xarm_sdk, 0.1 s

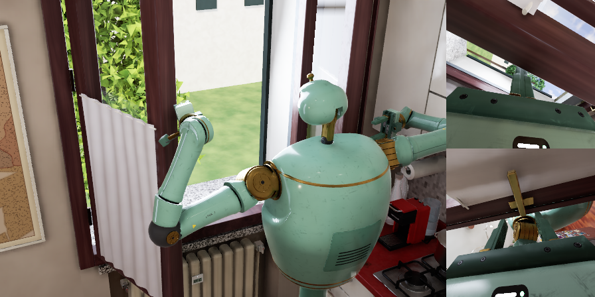R 220 -376 1621, -24 97 0, 0 1 -100, 55. L 200 404 1823, 98 -15 -15, 18 20 96, 0. Camera -1183 898 2423, 82 -38 -44, -42 -91 0
right.set_servo_cartesian([219.9, -375.8, 1621.1, -89.7, -0.2, 13.6])
right.set_gripper_position(424)
left.set_servo_cartesian([199.5, 403.7, 1823.4, 98.9, 12.7, 83.2])
left.set_gripper_position(0)

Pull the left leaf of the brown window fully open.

right.set_servo_cartesian([221.5, -374.0, 1621.3, -89.8, -0.1, 13.6])
left.set_servo_cartesian([180.7, 452.7, 1818.6, 100.4, 9.6, 87.5])
